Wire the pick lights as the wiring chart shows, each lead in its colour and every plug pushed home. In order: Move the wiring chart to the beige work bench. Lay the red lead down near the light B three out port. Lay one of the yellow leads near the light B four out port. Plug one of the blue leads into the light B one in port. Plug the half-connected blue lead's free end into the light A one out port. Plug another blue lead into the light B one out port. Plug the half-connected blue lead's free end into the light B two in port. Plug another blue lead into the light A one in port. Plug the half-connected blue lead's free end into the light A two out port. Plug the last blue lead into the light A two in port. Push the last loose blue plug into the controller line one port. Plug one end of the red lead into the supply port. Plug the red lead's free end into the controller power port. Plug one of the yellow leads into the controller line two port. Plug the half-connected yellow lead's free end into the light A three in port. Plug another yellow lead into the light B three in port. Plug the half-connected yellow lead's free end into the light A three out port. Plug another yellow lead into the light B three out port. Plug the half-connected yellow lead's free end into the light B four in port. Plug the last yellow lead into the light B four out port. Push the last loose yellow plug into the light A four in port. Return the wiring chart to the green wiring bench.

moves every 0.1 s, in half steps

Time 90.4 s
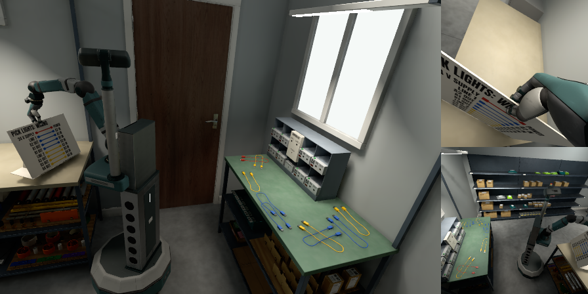C525 R226657613541591489413542524000t514539624i521549624m504552625e316588592

R460530509
R463524508
R466516506
R467512507
R471510508
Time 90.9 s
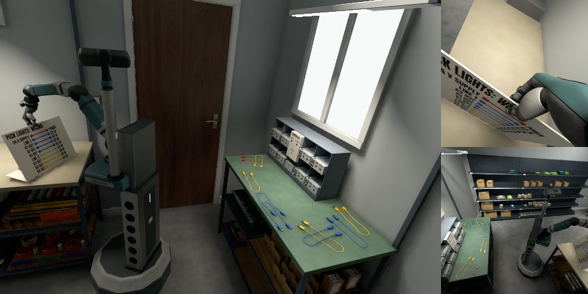C525 R216663616541591489413542524000t514539624i521549624m504552625e306595595

R476510506t510538478
R484512503
R491512501
R498512499
hold
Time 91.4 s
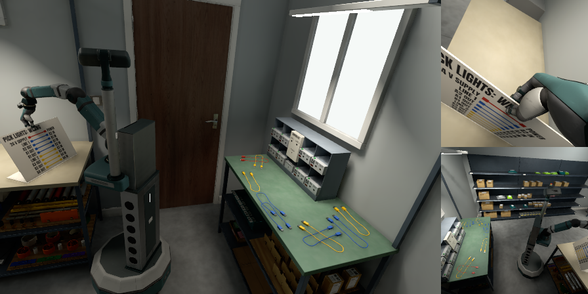C525 R212667616541591489413542524000t514539624i521550624m504552625e302599596

hold
R500500500
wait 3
Rt505521492i498488495m501493497
Rt499500500i500499500m500499500
Rt500498500i501502500m500502500
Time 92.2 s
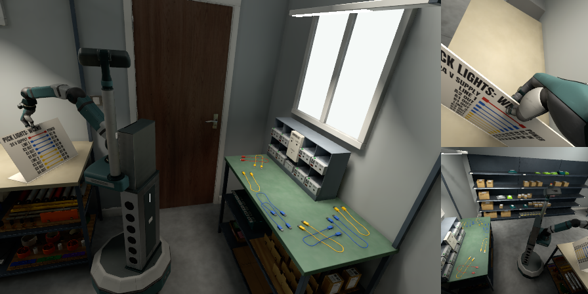C525 R212667616541591489413542524000t514538624i520551625m505552625e302599596

Rt501496500i502504500m499504500
Rt501491499i501514500m500510499
Rt501481500i501521500m500517499
Rt500485500i500521499m500519499
Ri499511500m500512500
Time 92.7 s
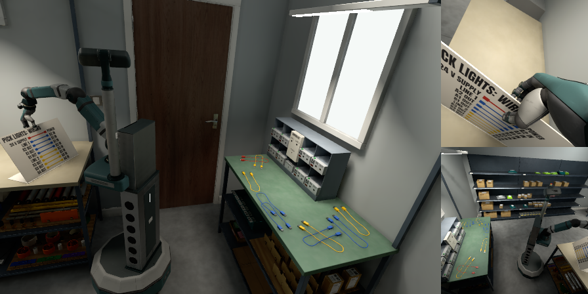C525 R212667616541591489413542524034t515522624i522571625m504569624e302599596

Rt500498500i499503500m500505501
hold
R500494500
R497482501501500503500
R495468502502498507500
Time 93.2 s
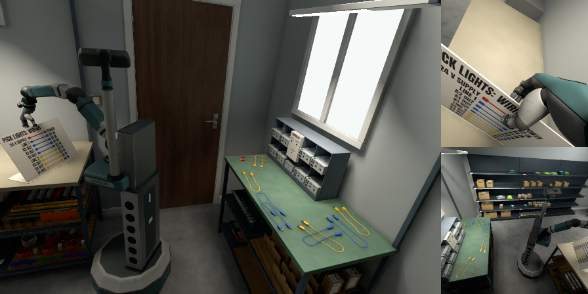C525 R212665617540591489412541524040t515520624i521575625m504575625e303599595

R495458502504500508500
R497452501503500510500
R504446500503500510500
R517440496503500510500
R529436492503500510500
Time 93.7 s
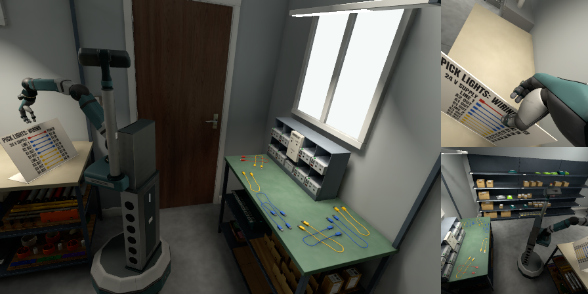C525 R213650616531595492409532525040t515520624i521575625m504574625e309593594

R536438490503500510500
R538442491503500510500
R528458493502500507500
R514480497
hold
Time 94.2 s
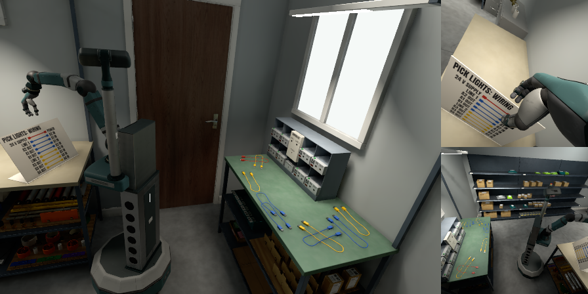C525 R220639615525597493407525526040t515520624i521574625m504574625e320586591

R497502501
hold
E494500
E477498
E451496
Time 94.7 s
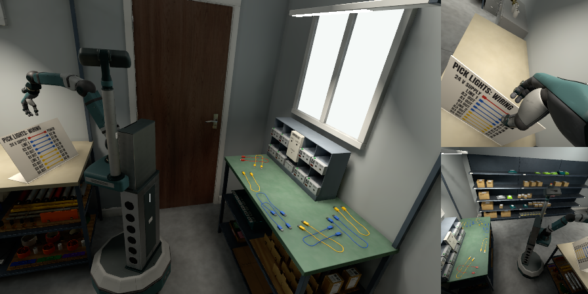C525 R220640615525597493407526525040t515520624i521574625m504574625e320586591

E421493
E393491
E368489
E350488
E339487
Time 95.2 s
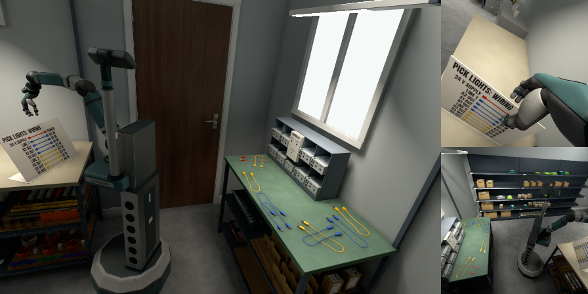C525 R220640615525597493407526525040t515520624i521574625m504574625e320586591

E335487
E339487
E349488
E368489
E392491
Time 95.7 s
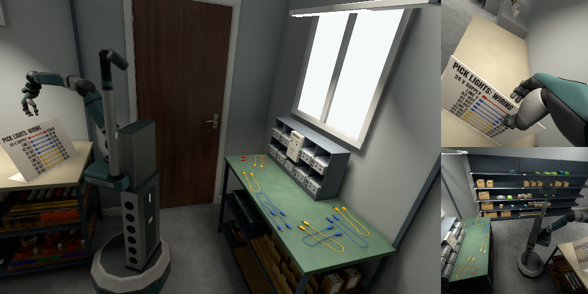C525 R220639615525597493407526525040t515520624i521574625m504574625e320586591

E421493
E452496
hold
hold
hold
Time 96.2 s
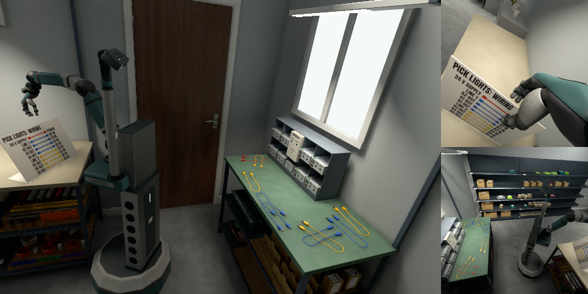C525 R220640615525597493407526525040t515520624i521574625m504574625e320586591

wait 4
Rt500497501i499504502m500496498
Rt500488502i498513503m500484489
Rt500477501i496521501m501473471
Rt500474498i495524497m502476461
Rt500480497i496518496m502486467
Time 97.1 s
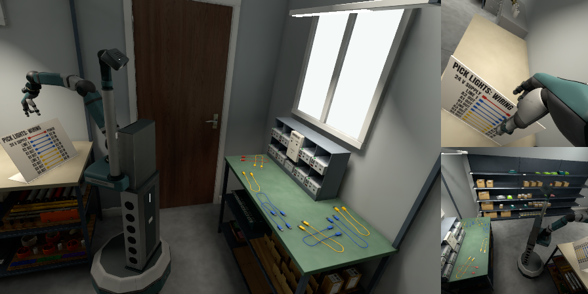C525 R220639615525597493407526525059t515498626i517596627m505548597e320586591

Rt501489497m501496479
hold
Rm500500495
R502502502t500508501i500496501
R518516515504498503500t500517502i500489502
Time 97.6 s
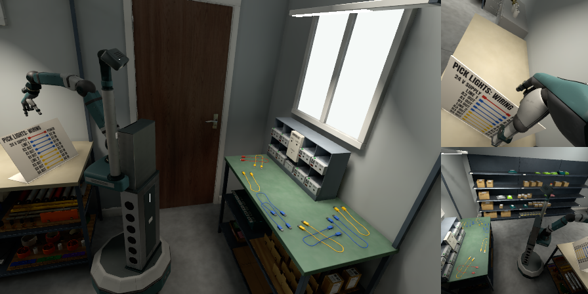C525 R220640615525597493407526525070t516489623i515605624m506544575e320586591

R537534533507496507500t500516501i500488501
R556550551512496512500t500513500i500487500
R568562563516494513500t500511500i500489500
R575570569518494513500t500514500i500488500
R575572570520496512500t500513500i500487500
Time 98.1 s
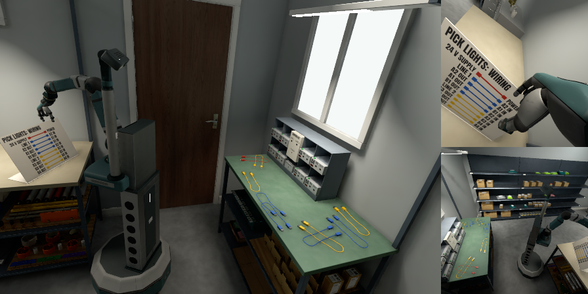C525 R234654629515599506404513524037t516512625i515584625m506544575e335580590

R575572570520496512500i500488500
R571572568523496510500t500506499m500500499
R559560555519498508500t500499500i500497500
R545544543513500504500t500504499i500493499
R530526528510500502500t501517496i502480495m500500497
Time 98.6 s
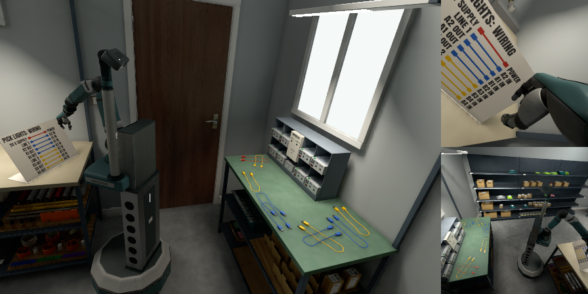C525 R250671644506597523403501523022t515521624i515572625m506544574e343578589

R515512517t500503500i500496500m500500501
R507504507t499495501i499506501m500500501
hold
Rt500495501
hold
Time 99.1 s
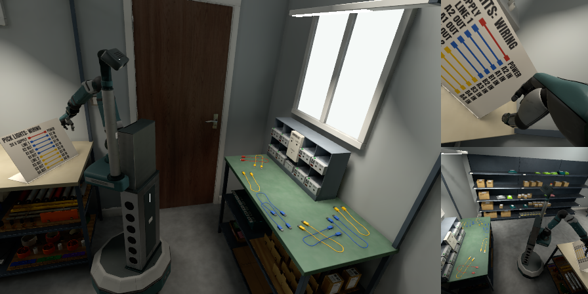C525 R252673646506597525403500523020t515522624i515570625m506544574e344578589

Ri500501500 E501500
E512501
E534502
E564504
E595505
E622507
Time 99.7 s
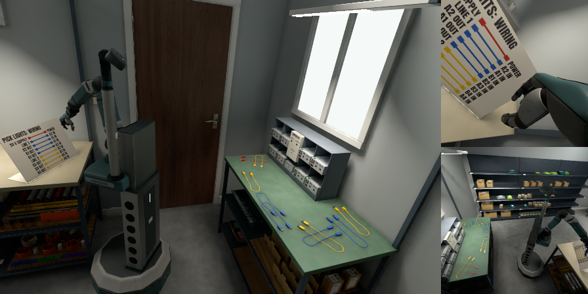C525 R252673646506597525403500523021t515522624i515572625m506544574e344578589

E642508
E655509
E660510
E657509
E645509
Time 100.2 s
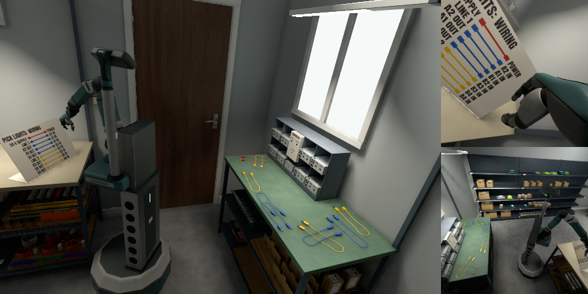C525 R252673646506597525403500523021t515522624i515572625m506544574e344578589

E625507
E598506
E566504
hold
hold
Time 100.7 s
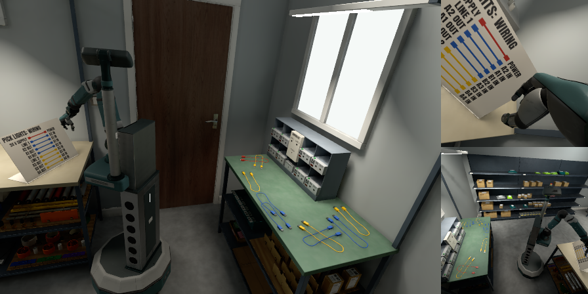C525 R252673646506597525403500523021t515522624i515572625m506544574e344578589

hold
hold
hold
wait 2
B500500496
B500500483
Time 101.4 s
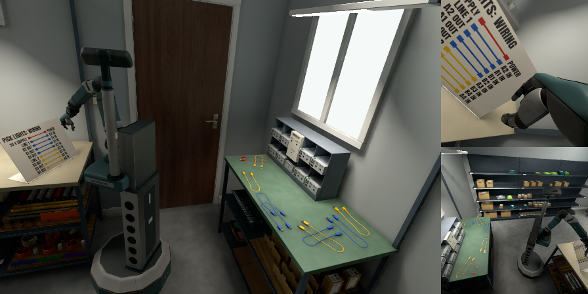C525 R253673647506597525403500523021t515522624i515572625m506544574e344578590

R502500502 B500500465
B500500451
B500500448
R500500500 B500500454
B500500469
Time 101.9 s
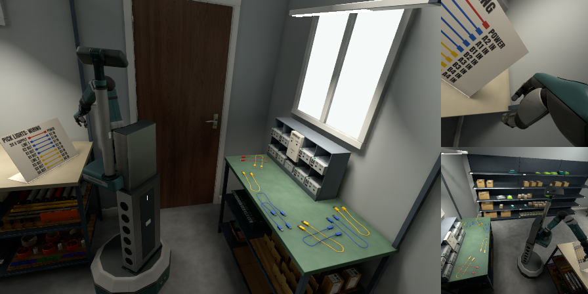C525 R267673667511597524408500540021t515522624i515572625m506544574e346578594

R500500500
R500500498 B495500500
B488500502
B480500501
B473500500
